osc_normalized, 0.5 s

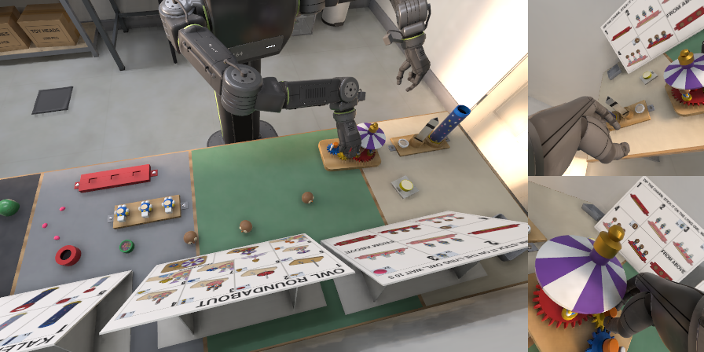R 512 162 57, 0 4 -100, 100 -3 0, 16, tips 12 25 104, 20 53 105, 5 53 105, -8 34 55, -18 32 50. L 420 400 170, 0 0 -100, -97 -22 0, 13, tips 13 -21 104, 13 -57 105, 6 -36 62, -8 -33 56, -18 -32 50. Base. Camera 841 -294 726, -45 22 -87, 40 92 3

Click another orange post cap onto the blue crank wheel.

[0.000, 0.000, 0.000, 0.000, 0.000, 0.000, 1.00, 0.007, 0.025, -0.004, -0.004, -0.027, -0.004, 0.000, -0.022, -0.003, 0.000, 0.000, 0.000, 0.000, 0.000, 0.000, 0.000, 0.000, 0.000, 0.000, 0.000, 0.000, 0.67, 0.000, 0.000, 0.000, 0.000, 0.000, 0.000, 0.000, 0.000, 0.000, 0.000, 0.000, 0.000, 0.000, 0.000, 0.000, 0.000, 0.000, 0.000]
